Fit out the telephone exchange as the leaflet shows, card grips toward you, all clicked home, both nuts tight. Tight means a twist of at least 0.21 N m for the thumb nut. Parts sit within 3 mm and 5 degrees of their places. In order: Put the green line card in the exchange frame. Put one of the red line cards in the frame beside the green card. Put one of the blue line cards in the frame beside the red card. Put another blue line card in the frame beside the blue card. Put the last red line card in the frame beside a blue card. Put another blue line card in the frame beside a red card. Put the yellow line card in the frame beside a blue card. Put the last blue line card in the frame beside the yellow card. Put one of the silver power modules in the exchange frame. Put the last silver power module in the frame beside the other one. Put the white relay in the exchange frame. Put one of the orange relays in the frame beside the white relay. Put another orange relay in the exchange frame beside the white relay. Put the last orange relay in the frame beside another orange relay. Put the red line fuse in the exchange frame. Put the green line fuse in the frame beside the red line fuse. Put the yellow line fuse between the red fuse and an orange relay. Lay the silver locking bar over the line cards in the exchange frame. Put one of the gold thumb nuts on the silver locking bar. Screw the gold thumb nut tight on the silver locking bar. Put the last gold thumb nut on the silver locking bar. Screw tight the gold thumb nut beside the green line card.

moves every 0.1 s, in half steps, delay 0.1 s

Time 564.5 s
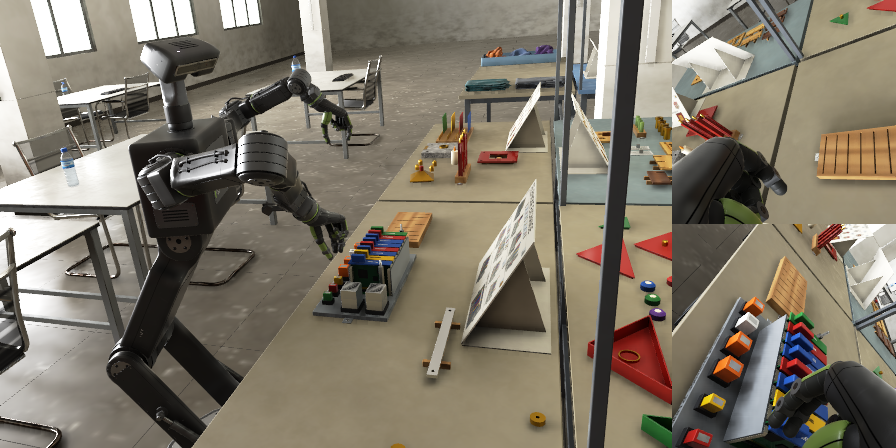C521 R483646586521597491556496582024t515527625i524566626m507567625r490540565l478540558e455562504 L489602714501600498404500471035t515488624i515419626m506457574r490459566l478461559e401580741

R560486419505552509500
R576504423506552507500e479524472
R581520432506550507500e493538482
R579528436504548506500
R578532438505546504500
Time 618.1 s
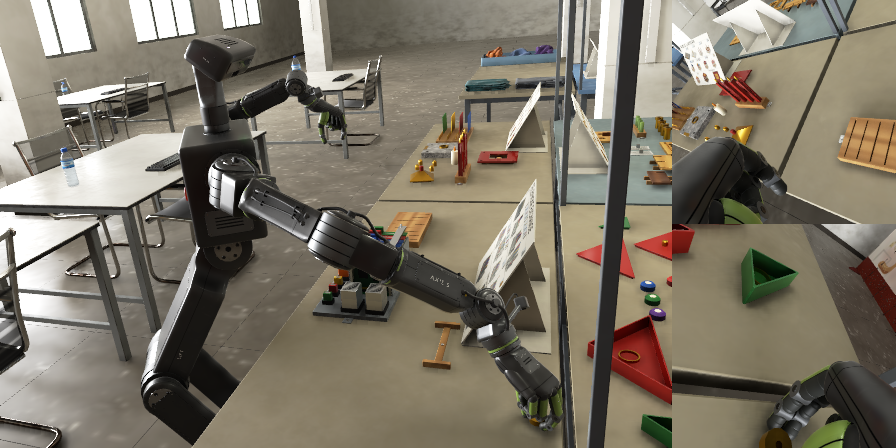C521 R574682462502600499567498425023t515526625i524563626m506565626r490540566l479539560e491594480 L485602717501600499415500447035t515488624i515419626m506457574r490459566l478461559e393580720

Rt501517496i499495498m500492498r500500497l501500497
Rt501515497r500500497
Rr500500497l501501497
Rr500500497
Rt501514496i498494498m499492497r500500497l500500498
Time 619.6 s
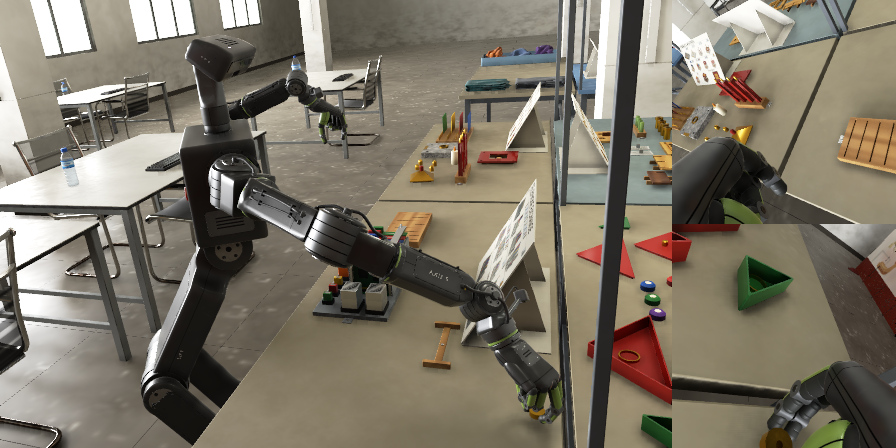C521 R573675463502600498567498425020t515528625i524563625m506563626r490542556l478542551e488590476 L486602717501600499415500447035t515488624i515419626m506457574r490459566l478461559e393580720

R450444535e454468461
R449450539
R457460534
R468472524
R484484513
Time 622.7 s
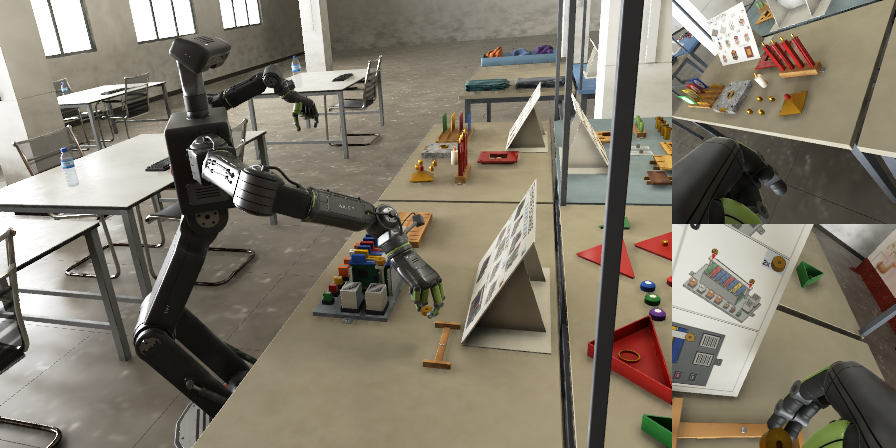C521 R534663534502600498567498425020t515528625i524563625m506563626r490542556l478542551e450584529 L459602779501600498415500447035t515488624i515419626m506457574r490459566l478461559e367580782

hold
hold
R497494523500488500500
R496488550500472500500
R495482574500458500500
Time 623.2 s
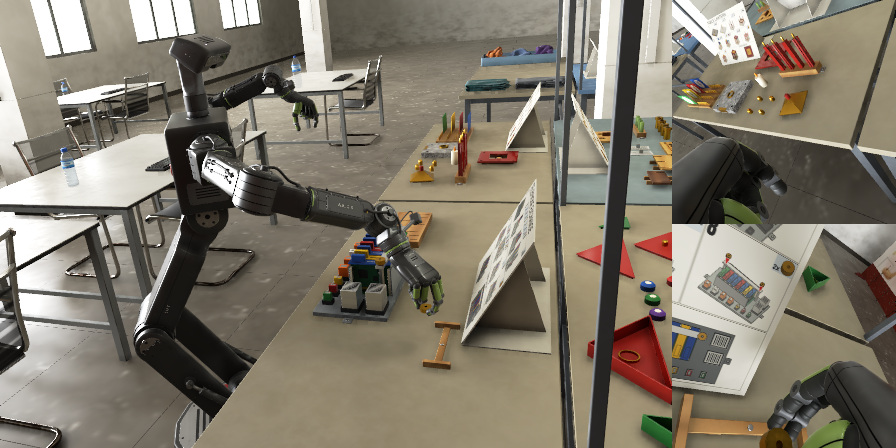C521 R534662541502600499576498435020t515528625i524563625m506563626r490542556l478542551e449584529 L459602779501600499415500447035t515488624i515419626m506457574r490459566l478461559e367580782

R495480589500450500500
R497478599500444500500
R497480601500442500500
R496482602502442501500e511492505
R496482602502442501500e518490508
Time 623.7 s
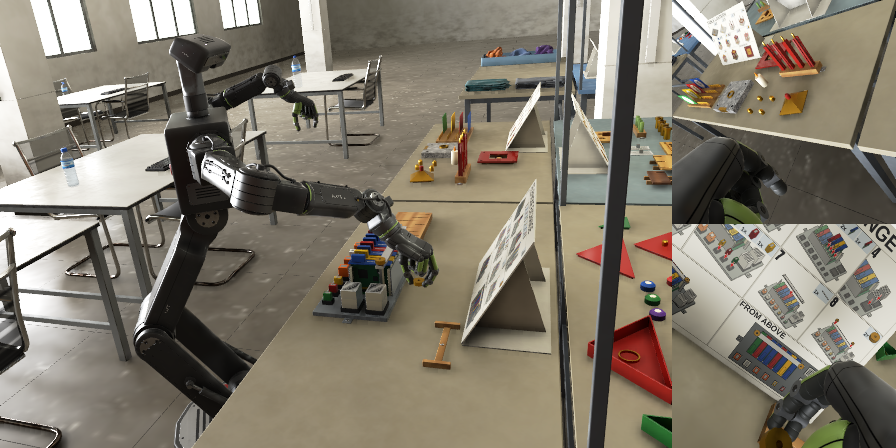C521 R533658566502600499598498478020t515528625i524563625m506563625r490542556l478542551e450583529 L459602779501600499415500447035t515488624i515419626m506457574r490459566l478461559e367580782

R496480602502442501500e523492512
R496480602500442500500e526492520
R497480605500442500500e534490523
R495482604502442501500e538486529
R496480602502442501500
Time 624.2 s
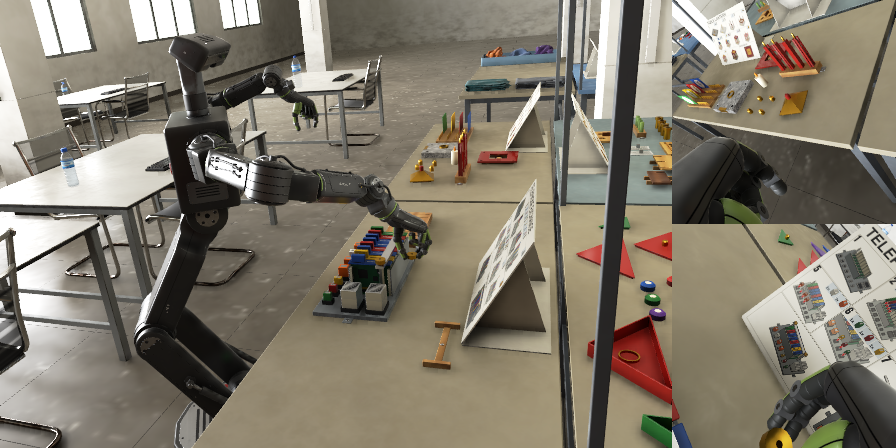C521 R532653594501600500594499533020t515528625i524563625m506563625r490542556l478542551e458580535 L459602779501600499415500447035t515488624i515419626m506457574r490459566l478461559e367580782

R497480601500442500500
R497478601500442500500
R497478601500442500500
R497480601500442500500
R494480602500444500500
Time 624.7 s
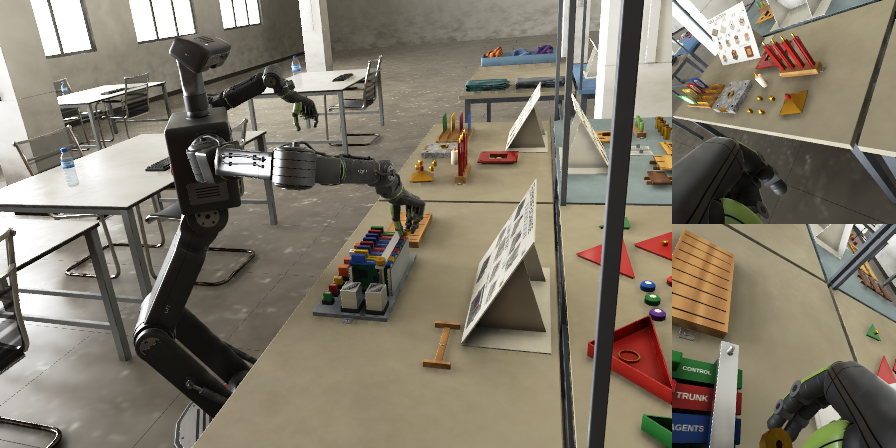C521 R532648623501600500563500578020t515528625i524563625m506563625r490542556l478542551e471578547 L459602779501600499415500447035t515488624i515419626m506457574r490459566l478461559e367580782

R493482599500444500500e548504566
R496486592500446500500
R497502568500460500500
R496518540502478501500
R496516514503490499500
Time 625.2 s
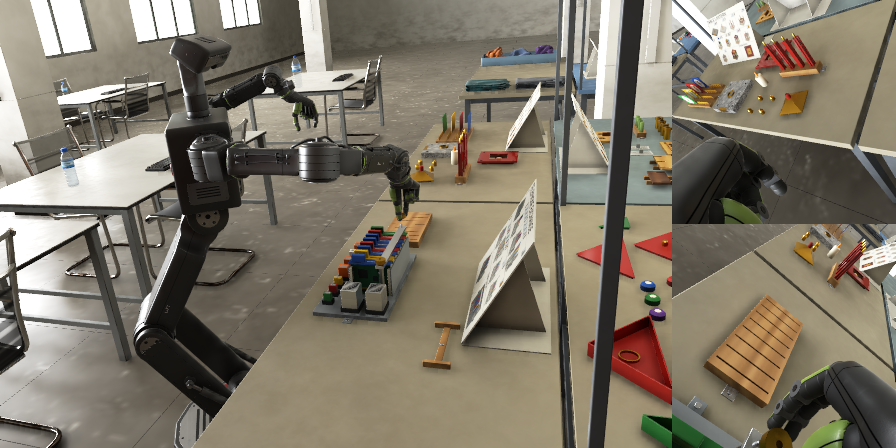C521 R531648644500600500527500596020t515528625i524563625m506563625r490542556l478542551e481582563 L459602779501600498415500447035t515488624i515419626m506457574r490459566l478461559e367581782

hold
hold
hold
R501504498502500501500
R502512496504500502500
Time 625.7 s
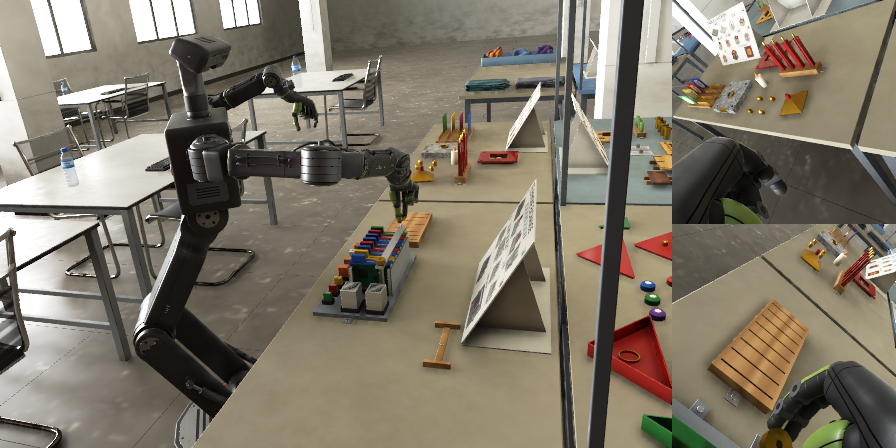C521 R531649644500600501526499597020t515528625i524563625m506563625r490542556l478542551e482583563 L459602779501600498415500447035t515488624i515419626m506457574r490459566l478461559e367581782

R500514496
R498508495
R497502497
R495500496
R494500498
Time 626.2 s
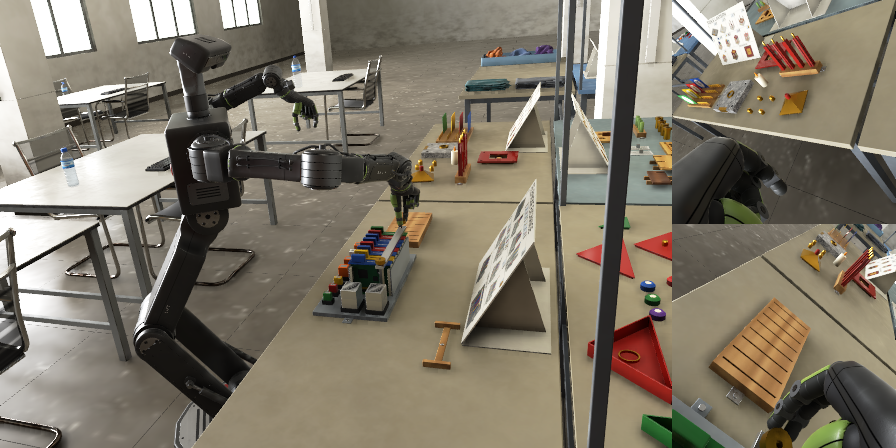C521 R531651644500600502526498597020t515529625i524563626m506563625r490542556l478542551e481585563 L459602779501600498415500447035t515488624i515419626m506457574r490459566l478461559e367581782

R496500500
R499500502499500502500
hold
R503498499
R503496497
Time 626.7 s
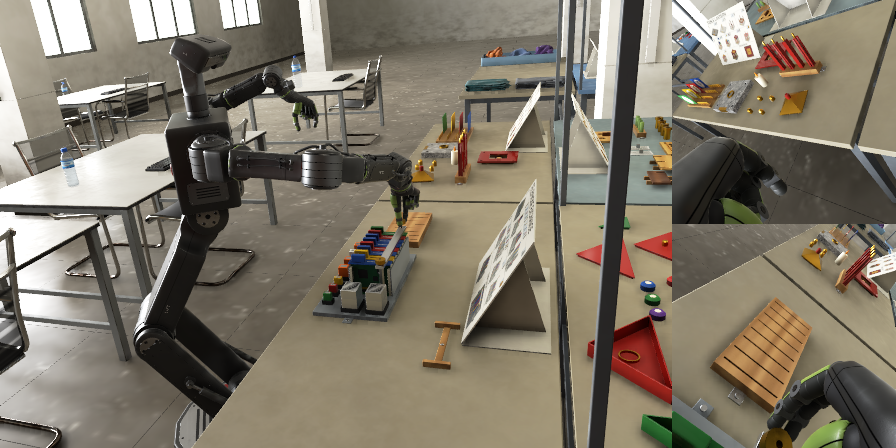C521 R531652644499600502526499597020t515528625i524563626m506563625r490542556l478542551e482585563 L459602779501600498415500447035t515488624i515419626m506457574r490459566l478461559e367581782

R500496496
R499498493
R498500495
R496504498
R496508498
